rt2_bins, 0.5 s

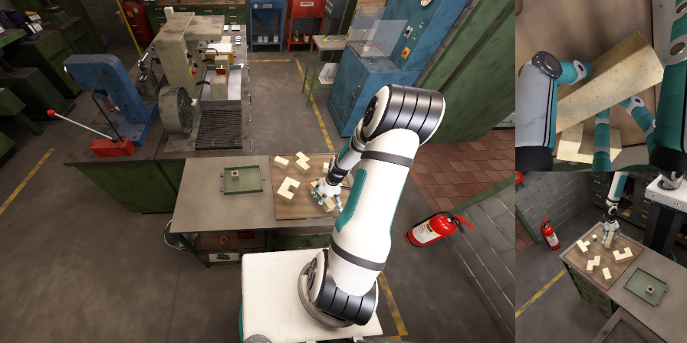R 463 -173 62, 0 0 -100, -32 95 0, 33, tips 0 -30 146, 100 -33 140, 12 18 145, -11 19 146, -101 -33 139. Base. Camera 18 180 894, 60 -4 -80, -7 -100 0

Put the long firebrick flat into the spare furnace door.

0 137 153 177 128 128 125 225 128 129 128 128 128 128 129 128 128 127 128 128 128 128 128 128 128 128
